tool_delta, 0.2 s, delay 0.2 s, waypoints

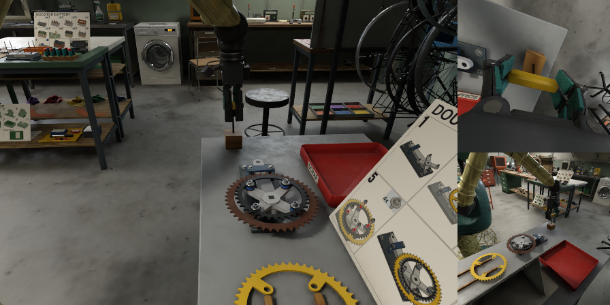R 13 316 823, 3 100 3, -6 -2 100, 79. Base. Camera 1312, 0 48 87, 100 0 0

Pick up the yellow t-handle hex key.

R496502479502504500490 B500500500
